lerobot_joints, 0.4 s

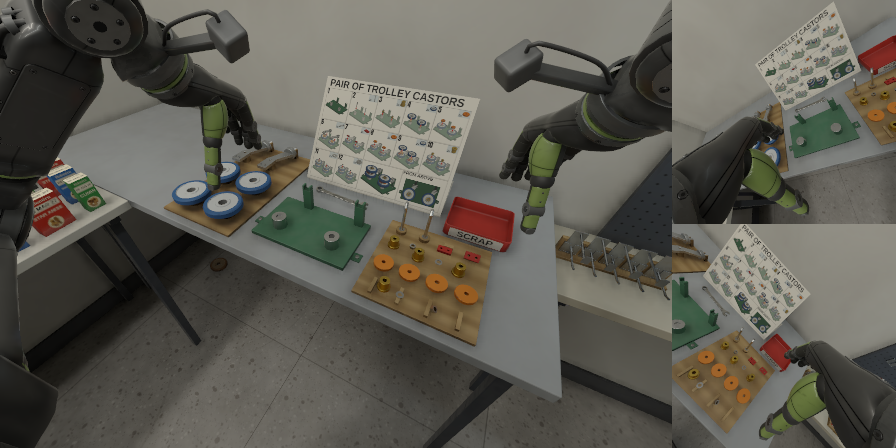R joints 101 40 -66 113 74 -104 67, 459 -141 270, 0 0 -100, 100 0 0, 96, tips 15 -12 123, 21 106 124, 4 106 125, -13 107 122, -28 104 102. L joints 89 56 -44 118 77 -110 51, 428 254 286, 0 0 -100, -100 0 0, 96, tips 15 12 123, 21 -106 124, 4 -106 125, -13 -107 122, -28 -104 102. Torso joints 380. Base. Head 14 42. Camera 102 19 497, 72 18 -67, 25 -97 0
{"right_j1.pos": 101.1, "right_j2.pos": 40.1, "right_j3.pos": -65.7, "right_j4.pos": 113.0, "right_j5.pos": 74.4, "right_j6.pos": -103.7, "right_j7.pos": 66.8, "right_grip.pos": 100, "right_thumb_x.pos": 14.9, "right_thumb_y.pos": -11.9, "right_thumb_z.pos": 123.1, "right_index_x.pos": 21.1, "right_index_y.pos": 105.6, "right_index_z.pos": 124.2, "right_middle_x.pos": 3.9, "right_middle_y.pos": 106.2, "right_middle_z.pos": 125.3, "right_ring_x.pos": -12.6, "right_ring_y.pos": 106.7, "right_ring_z.pos": 121.6, "right_little_x.pos": -28.2, "right_little_y.pos": 104.3, "right_little_z.pos": 102.2, "left_j1.pos": 88.6, "left_j2.pos": 55.7, "left_j3.pos": -44.0, "left_j4.pos": 117.6, "left_j5.pos": 76.9, "left_j6.pos": -110.3, "left_j7.pos": 51.2, "left_grip.pos": 100, "left_thumb_x.pos": 15.0, "left_thumb_y.pos": 12.0, "left_thumb_z.pos": 123.1, "left_index_x.pos": 21.1, "left_index_y.pos": -105.6, "left_index_z.pos": 124.2, "left_middle_x.pos": 4.0, "left_middle_y.pos": -106.2, "left_middle_z.pos": 125.3, "left_ring_x.pos": -12.6, "left_ring_y.pos": -106.9, "left_ring_z.pos": 121.5, "left_little_x.pos": -28.2, "left_little_y.pos": -104.4, "left_little_z.pos": 102.2, "t1.pos": 380.0, "forward.pos": 0.0, "left.pos": 0.0, "turn_left.pos": 0.0, "pan.pos": 14.3, "tilt.pos": 42.2}

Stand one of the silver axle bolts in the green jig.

{"right_j1.pos": 101.0, "right_j2.pos": 40.3, "right_j3.pos": -65.6, "right_j4.pos": 113.0, "right_j5.pos": 74.4, "right_j6.pos": -103.6, "right_j7.pos": 66.7, "right_grip.pos": 100, "right_thumb_x.pos": 14.9, "right_thumb_y.pos": -11.9, "right_thumb_z.pos": 123.1, "right_index_x.pos": 21.1, "right_index_y.pos": 105.6, "right_index_z.pos": 124.2, "right_middle_x.pos": 3.9, "right_middle_y.pos": 106.2, "right_middle_z.pos": 125.3, "right_ring_x.pos": -12.6, "right_ring_y.pos": 106.7, "right_ring_z.pos": 121.6, "right_little_x.pos": -28.2, "right_little_y.pos": 104.3, "right_little_z.pos": 102.2, "left_j1.pos": 88.7, "left_j2.pos": 55.4, "left_j3.pos": -44.1, "left_j4.pos": 117.5, "left_j5.pos": 76.8, "left_j6.pos": -110.4, "left_j7.pos": 51.3, "left_grip.pos": 100, "left_thumb_x.pos": 15.0, "left_thumb_y.pos": 12.0, "left_thumb_z.pos": 123.1, "left_index_x.pos": 21.1, "left_index_y.pos": -105.6, "left_index_z.pos": 124.2, "left_middle_x.pos": 4.0, "left_middle_y.pos": -106.2, "left_middle_z.pos": 125.3, "left_ring_x.pos": -12.6, "left_ring_y.pos": -106.9, "left_ring_z.pos": 121.5, "left_little_x.pos": -28.2, "left_little_y.pos": -104.4, "left_little_z.pos": 102.2, "t1.pos": 380.0, "forward.pos": 37.5, "left.pos": 94.6, "turn_left.pos": -5.0, "pan.pos": 14.3, "tilt.pos": 42.2}
